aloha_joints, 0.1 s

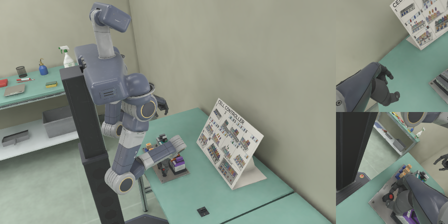R joints -19 -24 0 110 37 -84 -89, 188 -51 48, 0 0 -100, -25 97 0, 10, tips 14 30 125, 16 65 126, 7 45 69, -10 41 62, -22 40 56. L joints 27 -13 15 122 29 -82 -43, 330 322 145, 0 0 -100, -100 8 0, 24, tips 15 -19 124, 15 -73 125, 7 -43 74, -10 -40 66, -21 -39 59. Torso joints 681. Base. Camera -127 -1103 986, 29 82 -49, 92 -38 -9
[0.476, -0.222, 0.260, 2.125, 0.509, -1.435, -0.745, 0.25, 0.015, -0.019, 0.124, 0.015, -0.073, 0.125, 0.007, -0.043, 0.074, -0.010, -0.040, 0.066, -0.021, -0.039, 0.059, -0.335, -0.425, -0.001, 1.922, 0.649, -1.462, -1.553, 0.10, 0.014, 0.030, 0.125, 0.016, 0.065, 0.126, 0.007, 0.045, 0.069, -0.010, 0.041, 0.062, -0.022, 0.040, 0.056, 0.681, 0.000, 0.000, 0.000]

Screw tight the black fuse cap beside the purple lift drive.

[0.476, -0.223, 0.260, 2.125, 0.509, -1.435, -0.745, 0.25, 0.015, -0.019, 0.125, 0.015, -0.074, 0.126, 0.007, -0.044, 0.073, -0.010, -0.040, 0.066, -0.021, -0.039, 0.059, -0.335, -0.426, -0.001, 1.923, 0.648, -1.461, -1.553, 0.00, 0.017, 0.029, 0.125, 0.015, 0.067, 0.126, 0.007, 0.045, 0.069, -0.010, 0.041, 0.062, -0.021, 0.040, 0.056, 0.681, 0.000, 0.000, 0.000]
